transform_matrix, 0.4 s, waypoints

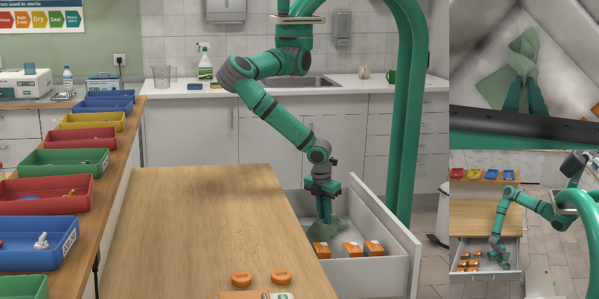R 19 433 725, -15 -12 -98, -59 81 0, 15. Camera 502 2066 1507, -7 -95 -29, -100 8 -1
matrix: -0.793 -0.589 -0.155 0.019 -0.578 0.808 -0.116 0.433 0.193 -0.003 -0.981 0.725; gripper: 0.015

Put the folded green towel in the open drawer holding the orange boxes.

matrix: -0.805 -0.566 -0.178 -0.005 -0.553 0.824 -0.123 0.470 0.216 -0.001 -0.976 0.722; gripper: 0.011
